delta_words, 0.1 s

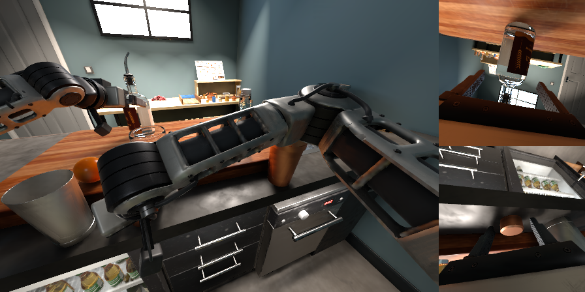R -168 276 209, -39 82 41, -73 0 -68, 75. L -310 108 483, -5 37 93, -100 0 -6, 110. Head -11 29. Camera 295, 0 48 88, 100 0 0

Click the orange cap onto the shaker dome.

R right 0 tipaway 0 close 39 L right 0
